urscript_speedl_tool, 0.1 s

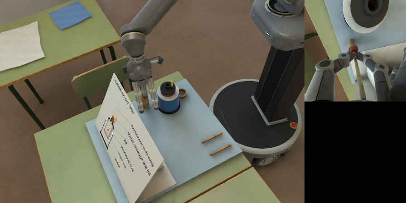R -117 925 743, 3 99 -10, 22 -10 -97, 0, tips 0 -14 175, 30 121 160, 0 10 178, -30 118 163. Base. Camera 1827, -7 80 59, 100 8 0

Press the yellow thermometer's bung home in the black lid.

speedl(in_tool([0.000, 0.013, -0.121, 0.00, 0.00, 0.00]), a=5)
rq_move(255)
set_thumb([0.000, 0.000, 0.000])
set_index([0.000, -0.027, 0.023])
set_middle([0.000, 0.000, 0.000])
set_ring([0.000, -0.026, 0.013])
set_base([0.000, 0.000, 0.00])
